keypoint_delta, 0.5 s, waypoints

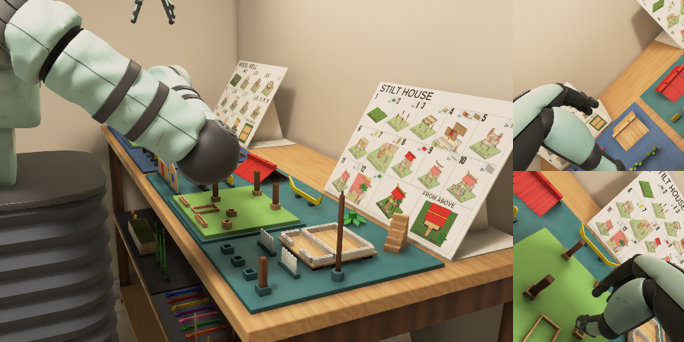R -74 278 959, 4 100 -3, 93 -3 35, 17, tips 13 19 105, 13 59 105, 5 37 62. L -270 -22 1324, 0 100 -1, -91 0 -41, 81, tips 13 10 103, 18 -89 104, 3 -90 105. Base. Camera 388, 0 28 96, 100 0 0

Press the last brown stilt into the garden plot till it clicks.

R523500414503500503494500500t500501500i500500500m500500500 L500500500500500500500500500 B500500500
